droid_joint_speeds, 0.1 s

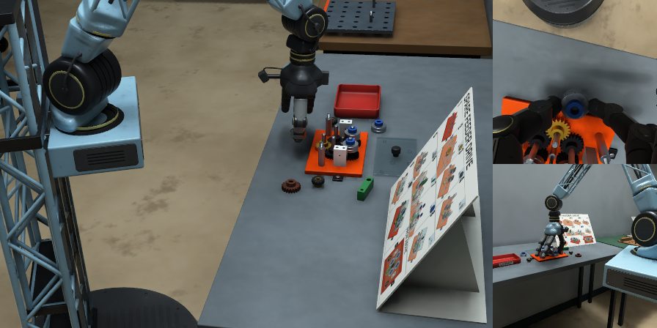R joints 31 26 36 125 -23 40 -58, 557 2 61, -7 1 -100, 19 98 -1, 32, tips 0 -29 175, 30 109 169, 0 27 178, -30 108 169. Torso joints 472. Camera 207 -1664 949, 11 86 -50, 99 -15 -5

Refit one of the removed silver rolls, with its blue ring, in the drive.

[0.02, 0.08, 0.02, -0.51, 0.09, 0.43, -0.19, 0.88, 0.000, 0.000, 0.000, 0.000, -0.014, 0.006, 0.000, -0.013, -0.014, 0.000, -0.027, 0.015, 0.000]
